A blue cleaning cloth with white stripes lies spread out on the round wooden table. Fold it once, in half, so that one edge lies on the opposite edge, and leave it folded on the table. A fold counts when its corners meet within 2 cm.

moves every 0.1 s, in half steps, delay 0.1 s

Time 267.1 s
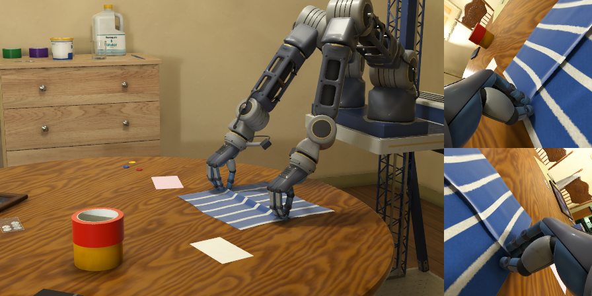C513 R498625674499600499415499447006t513520604i517538604m504539604r489538602e566520723 L533625619499600499585502553000t513475604i517464603m503462604r489461603e579512670

Rt501519496i499493497m500497499
R500504500i500493497m500497499 L503502502i500508496m501503499
R499494502 L503494502t502484495
R499482502t502514496i500491496m501496499 L502482501m501504499e511488499
R497466500t501514496m501495499e468466531 L500466500e520478500
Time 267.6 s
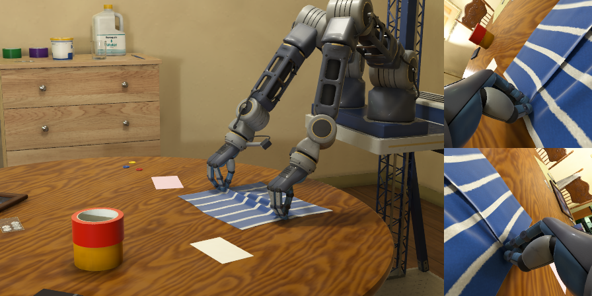C513 R498624674499600499415499447000t513527603i519537604m504537604r489538602e565519724 L533624619499600499585501553000t512474604i516463604m504463604r489461603e580511670

R498456499e452458546 L500454497m500504498e523472503
R494450498e451460551 L494452498e523472503
R494452498t502515495e459468544 L495454496e524474501
R496468499e476482527 L497470498e516484499
Re490496510 L500488500
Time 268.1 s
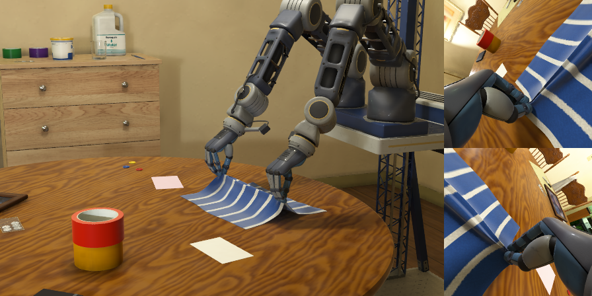C513 R497613673498600499415498447000t512527604i515538604m504536604r489538602e555510734 L532614618499600499585502553000t512474604i516463604m503464604r489461603e586504671

hold
hold
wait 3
L500500503
R500500503
hold
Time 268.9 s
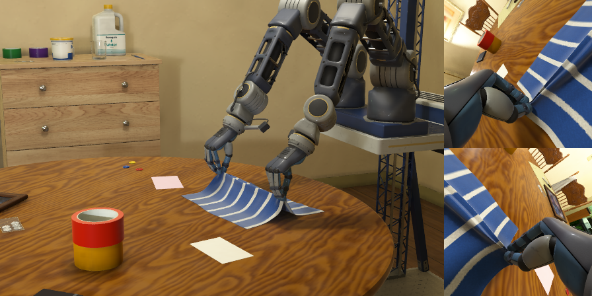C513 R497614673499600499415498447000t512527604i515538604m504536604r489538602e555510735 L531614618499600499585502553000t512474604i516463604m503464604r489461603e586504671

hold
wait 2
R489482494499500502500 L489482494499498502500
R478466486496500505500 L478466486496498505500
R468452483495500506500 L469452481495500506500
R466444479495498509500 L464446478494500508500
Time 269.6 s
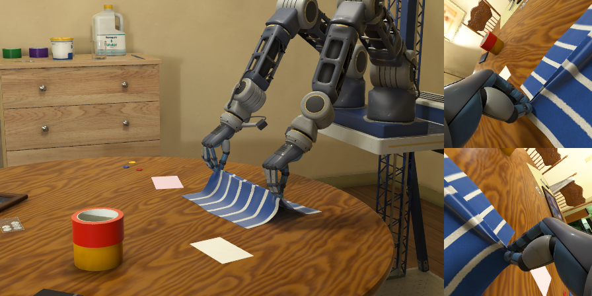C513 R494609671497600498415496447000t512527604i515538604m504536604r489538602e552509737 L528609616496600498584504553000t512474604i516463604m503464604r489461603e586503672

R459436478495500509500 L460438477495500509500
R461432475493500510500 L463432476495500509500
R463430479493500510500 L463428479493500510500
R471430482494500511500 L471428482493500510500
R495440496495500509500 L496442499495500509500
